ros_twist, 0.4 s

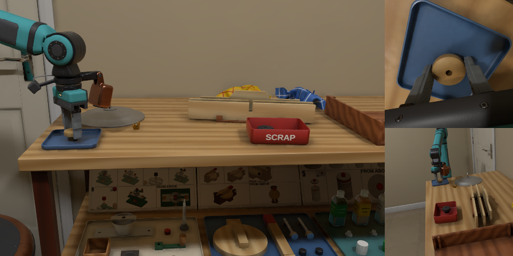R 508 -27 27, 0 0 -100, -71 71 0, 47. Camera 885 -959 340, -5 95 -30, 100 6 1

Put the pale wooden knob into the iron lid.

twist: {linear: {x: 0.002, y: 0.015, z: 0.142}, angular: {x: 0.00, y: 0.00, z: 0.03}}
gripper: {position: 0.037}
